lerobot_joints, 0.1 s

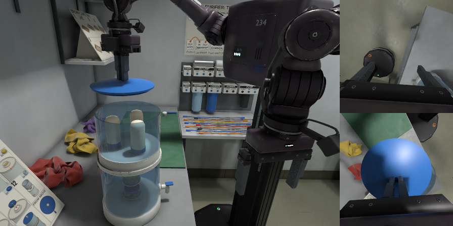R joints 127 19 -123 84 -75 37 117, 544 -125 1203, 0 0 -100, -53 85 0, 9. L joints 124 66 -135 123 -72 4 -147, 383 300 1045, 0 0 -100, 94 -33 0, 110. Torso joints 854. Base. Camera 726 469 1322, -48 -80 -36, -86 50 3
{"right_j1.pos": 127.3, "right_j2.pos": 19.2, "right_j3.pos": -123.4, "right_j4.pos": 83.6, "right_j5.pos": -74.9, "right_j6.pos": 36.7, "right_j7.pos": 116.7, "right_grip.pos": 8, "left_j1.pos": 124.4, "left_j2.pos": 66.4, "left_j3.pos": -135.3, "left_j4.pos": 123.2, "left_j5.pos": -71.8, "left_j6.pos": 4.0, "left_j7.pos": -147.4, "left_grip.pos": 100, "t1.pos": 853.8, "forward.pos": 0.0, "left.pos": 0.0, "turn_left.pos": 0.0}

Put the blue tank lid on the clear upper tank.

{"right_j1.pos": 124.1, "right_j2.pos": 12.2, "right_j3.pos": -121.3, "right_j4.pos": 78.4, "right_j5.pos": -74.1, "right_j6.pos": 36.9, "right_j7.pos": 119.9, "right_grip.pos": 0, "left_j1.pos": 124.3, "left_j2.pos": 66.4, "left_j3.pos": -135.4, "left_j4.pos": 123.2, "left_j5.pos": -71.7, "left_j6.pos": 3.9, "left_j7.pos": -147.4, "left_grip.pos": 100, "t1.pos": 854.6, "forward.pos": 0.1, "left.pos": 0.0, "turn_left.pos": 0.0}
